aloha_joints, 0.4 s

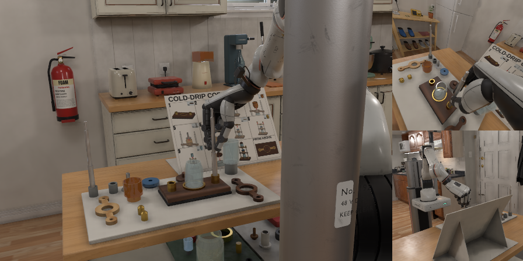R joints 21 32 81 25 70 -83, 706 -70 155, -15 25 -96, 88 47 -1, 0, tips 22 50 176, 24 77 178, 9 64 89, -14 61 79, -31 60 72. Torso joints 479. Camera -254 313 466, 92 -31 -25, -33 -94 -4
[0.359, 0.563, 1.416, 0.430, 1.226, -1.449, 0.00, 0.022, 0.050, 0.176, 0.024, 0.077, 0.178, 0.009, 0.064, 0.089, -0.014, 0.061, 0.079, -0.031, 0.060, 0.072, 0.479]

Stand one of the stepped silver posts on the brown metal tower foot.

[0.360, 0.560, 1.413, 0.425, 1.233, -1.447, 0.02, 0.022, 0.047, 0.176, 0.024, 0.079, 0.178, 0.009, 0.064, 0.089, -0.014, 0.062, 0.079, -0.031, 0.060, 0.072, 0.479]
